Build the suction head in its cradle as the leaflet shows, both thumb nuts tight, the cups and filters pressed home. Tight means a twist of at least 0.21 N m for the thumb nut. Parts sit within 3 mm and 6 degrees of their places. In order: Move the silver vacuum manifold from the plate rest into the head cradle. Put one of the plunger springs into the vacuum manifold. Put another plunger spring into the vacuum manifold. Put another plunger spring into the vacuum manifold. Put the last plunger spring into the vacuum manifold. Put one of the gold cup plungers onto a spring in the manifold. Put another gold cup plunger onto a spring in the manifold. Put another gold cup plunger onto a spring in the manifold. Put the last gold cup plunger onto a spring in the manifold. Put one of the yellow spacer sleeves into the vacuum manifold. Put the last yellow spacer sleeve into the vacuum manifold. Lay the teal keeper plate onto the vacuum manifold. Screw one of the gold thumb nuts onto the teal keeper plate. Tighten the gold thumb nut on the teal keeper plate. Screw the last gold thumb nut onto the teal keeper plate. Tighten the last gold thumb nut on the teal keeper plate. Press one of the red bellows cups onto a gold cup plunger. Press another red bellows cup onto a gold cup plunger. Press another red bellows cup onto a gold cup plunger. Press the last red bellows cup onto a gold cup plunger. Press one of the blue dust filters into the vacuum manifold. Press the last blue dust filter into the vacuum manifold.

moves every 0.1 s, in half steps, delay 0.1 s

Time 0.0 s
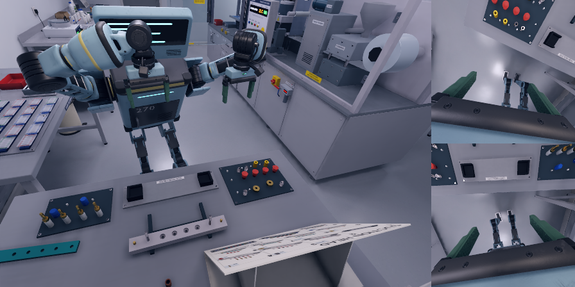C539 R446591414500600500412500453110e375563402 L527599444500600500411500454110e551572512

hold
R500494500e507510492 L500494500e504510493
R499480502e519520481 L499480502e511518480
R499464502e528516480 L499464502e511512474
R499452502498500499500e522494490 L500452500498500499500e502488482
R499452502e512472502 L500450500e496468492
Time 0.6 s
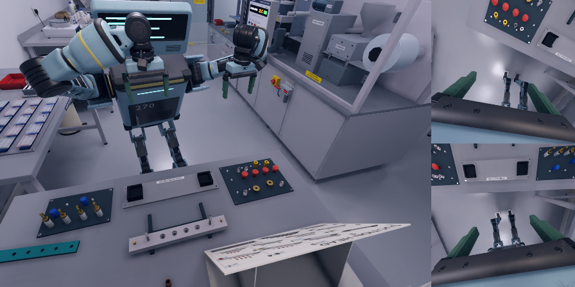C539 R446585414500600500412500453110e378566399 L526592444500600499411500454110e553574508

R499454502e502460507 L499454502e494460498
R500458500e499458508 L500460500e496460501
R500462500e498460506 L500462500e496460501
R501466498e498462506 L500464500e495460503
R501474498502500501500e497466503 L501474498e497464503
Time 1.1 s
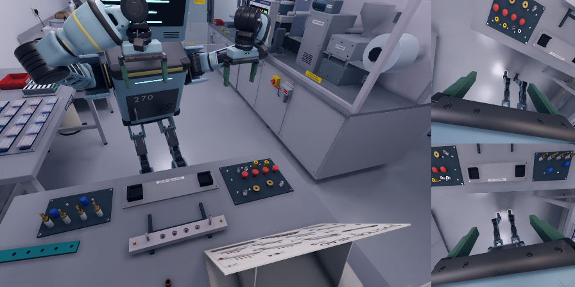C539 R445573414500600499412500453110e379556400 L526580444501600499411500454110e551564508

R501490498e498482499 L501492498502500501500e500480500
R503500497 L501502498
L503504499
R500498500
hold
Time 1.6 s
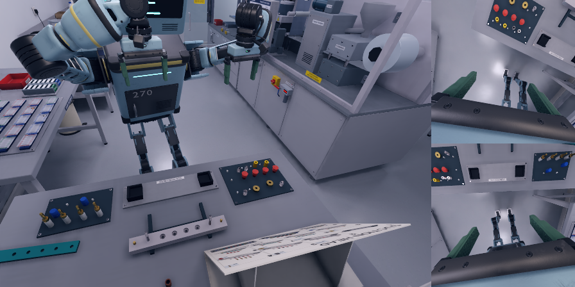C539 R446571414500600500412500453110e379552401 L527579444500600500411500454110e551559508

hold
B506501497
B518504489
B532508481
B544511474
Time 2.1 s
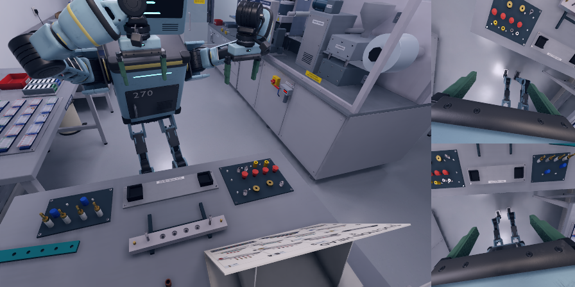C539 R446570411500600500411500455110e380552399 L527577439501600499410500456110e553559504

B553513470
B556513468
B555512468
B549511471
B540509476
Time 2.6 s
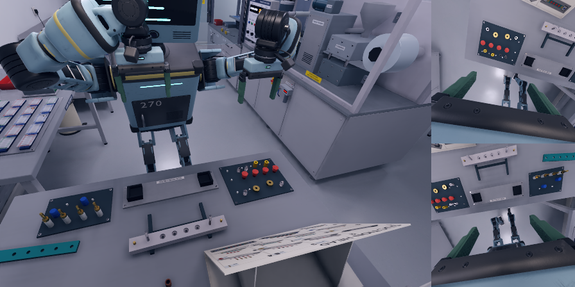C539 R453571383500600500406500466110e385552381 L537578401500600499406500467110e569559466

L497498504 B527506484
B513503492
hold
hold
hold
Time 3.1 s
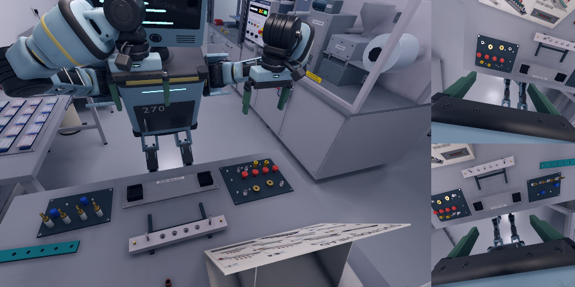C539 R454571374500600500405500470110e386552372 L539578389500600499404500471110e575559447

hold
hold
hold
hold
hold
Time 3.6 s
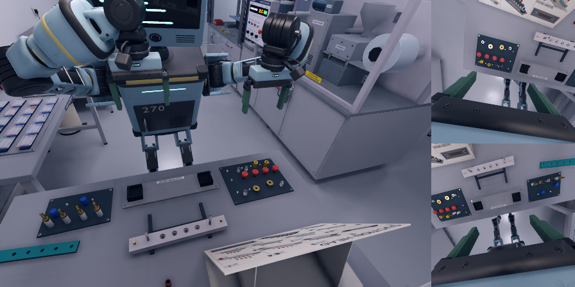C539 R454571374500600500405500470110e386552373 L539578389500600499404500471110e574559448

hold
hold
E505511
E515533
E524554
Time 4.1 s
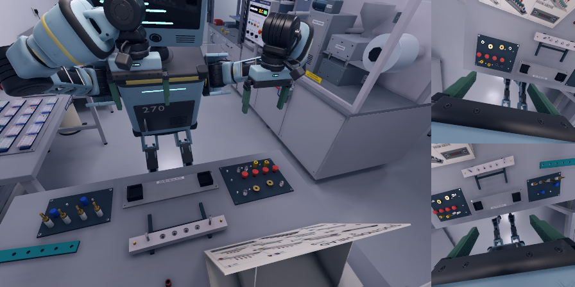C539 R454571374500600500405500470110e386552373 L539578389500600499404500471110e574559448

E526558
E519542
hold
hold
hold
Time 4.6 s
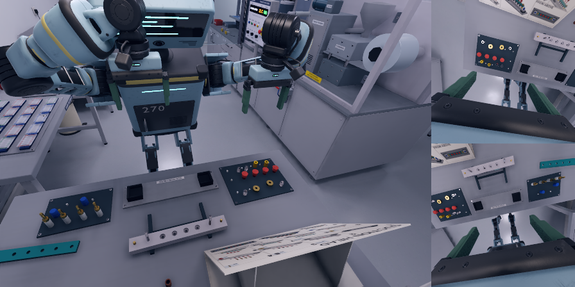C539 R454571374500600500405500470110e386552373 L539578389500600499404500471110e574559448

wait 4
L500500498
L500504494498502500500
L499506489494504499500
L500508485492506500500
L501512480490508499500
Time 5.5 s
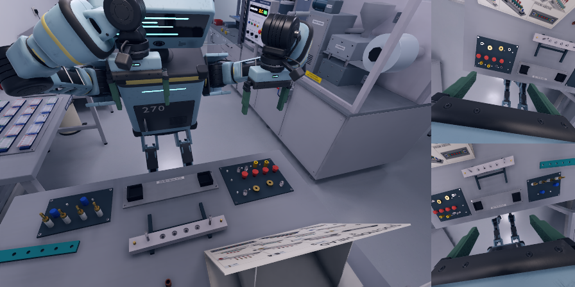C539 R454571374500600500405500470110e386552373 L539579387501600497404500472110e574559447

L501514473486510497500e501500502
L500516467484512496500e503502505
L499516463481516495500e503504503
L501518457479518495500e505508503
L502518453475520494500e506512501
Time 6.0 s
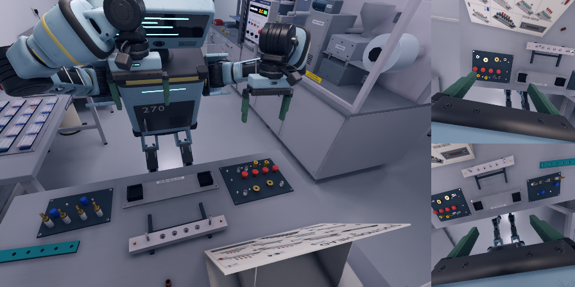C539 R454571374500600500405500470110e386552373 L539583379503599484401500483110e575561448

L501518449473524491500e506512501
L497516446470528488500e505508503
L496514443469532484500
L496512443468534481500
L492508442466538479500e507514504
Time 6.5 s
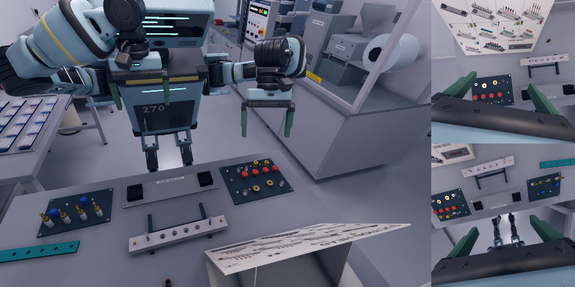C539 R454571374500600500405500470110e386551373 L538587365505591458401509507110e577564448

L488504443463542476500e508512508
L481498446461546474500e508512508
L474498450460548469500e509518506
L468490455458550464500e509518506
L463482460456552462500e508514508
